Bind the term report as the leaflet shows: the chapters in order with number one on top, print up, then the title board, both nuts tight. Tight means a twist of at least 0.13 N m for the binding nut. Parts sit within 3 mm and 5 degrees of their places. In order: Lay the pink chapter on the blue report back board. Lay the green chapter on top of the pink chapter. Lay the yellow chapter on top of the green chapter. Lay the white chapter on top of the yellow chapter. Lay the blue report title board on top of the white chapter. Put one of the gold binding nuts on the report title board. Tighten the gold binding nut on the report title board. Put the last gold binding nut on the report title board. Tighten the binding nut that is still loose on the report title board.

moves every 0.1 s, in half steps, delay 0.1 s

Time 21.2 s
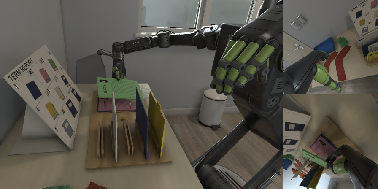C525 R475590485521504402495600503000t515539625i525553626m507555625r490544556l478542550e537546553 L548528338501600500592499539096t515512623i521394624m504394625r487393622l472396602e619529317

R507512503
hold
hold
R502496500498500500500
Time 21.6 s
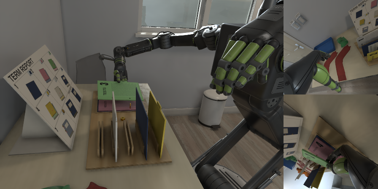C525 R475592485517500401500600500000t515539625i525553626m507555625r490544556l478542550e539547554 L547528338501600500592499539096t515512623i521394624m504394625r487393622l472396602e619529316

hold
hold
hold
hold
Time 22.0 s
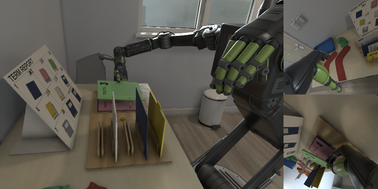C525 R475592485517499401500600499000t515539625i525553626m507555625r490544556l478542550e539547554 L547528338501600500592499539096t515512623i521394624m504394625r487393622l472396602e619529316

R504496497
R503496495t505518493i496490495m499493496
hold
hold
hold
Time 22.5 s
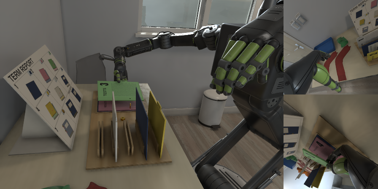C525 R476592485517499401500600499000t515538625i523553626m507554624r490544556l478542550e539547554 L547528338501600500592499539096t515512623i521394624m504394625r487393622l472396602e619529316

R507504493497502496500
R512512486495506493500
R513516482493508493500
R510514484493508495500
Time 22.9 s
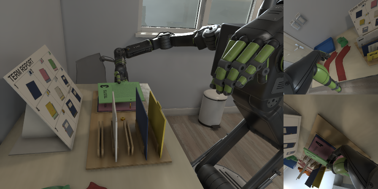C525 R477594483515497401503600497000t516538625i523554625m507554624r490544556l478542550e539548554 L547528338501600500592499539096t515512623i521394624m504394625r487393622l472396602e619529316

R507508491
R504502497498502498500t503519493i498489496m499495498
R502498500
hold
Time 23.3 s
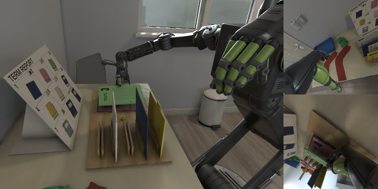C525 R477596481511493401505600494000t516538625i523554626m507554624r490544556l478542550e540549555 L547528338501600500592499539096t515512623i521394624m504394625r487393622l472396602e619529316

R502494500
R502488500
R502484500
R502490500498500502500
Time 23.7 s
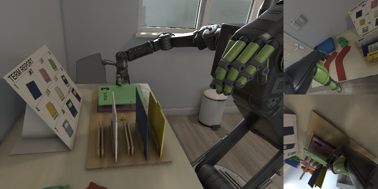C525 R477595481511493401505600494000t516538625i523553626m506554624r490544556l478542550e540549555 L547528338501600500592499539096t515512623i521394624m504394625r487393622l472396602e619529316

R502500500499502504500
R502506502497502505500
R502506502497502505500
hold
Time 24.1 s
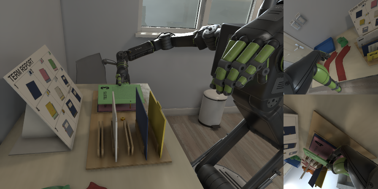C525 R477595481510492401503600493000t516538625i523553626m506554624r490544556l478542550e541549555 L547528338501600500592499539096t515512623i521394624m504394625r487393622l472396602e619529316

Rt502519493
R502498500
hold
hold
